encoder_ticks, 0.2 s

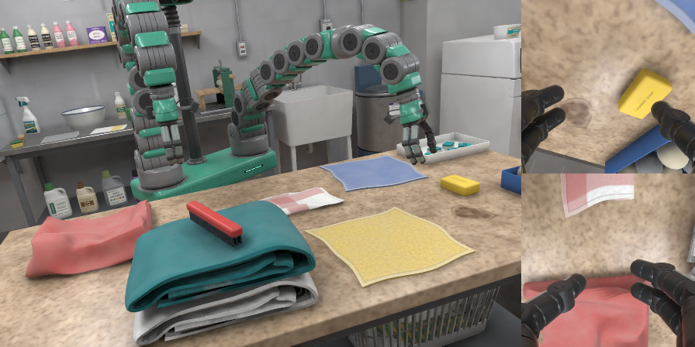R joints 19 2 0 24 0 26 7, 477 -358 212, 1 -1 -100, 90 -44 2, 40, tips 0 -29 145, 12 28 147, -12 28 147. L joints -13 19 6 7 -9 26 -85, 860 187 119, 30 2 -95, -7 100 0, 79, tips 0 49 145, 12 -47 146, -12 -47 147. Camera 1372 -803 474, -74 59 -33, 65 75 -12
2261,2076,2045,2317,2051,2341,2133,40,0,-29,145,12,28,147,-12,28,147,1906,2265,2121,2126,1950,2340,1084,79,0,49,145,12,-47,146,-12,-47,147

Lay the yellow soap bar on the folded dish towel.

2261,2076,2045,2317,2051,2341,2133,40,0,-29,145,12,29,147,-12,29,147,1925,2268,2138,2128,1990,2323,934,79,0,49,145,12,-48,146,-12,-48,147
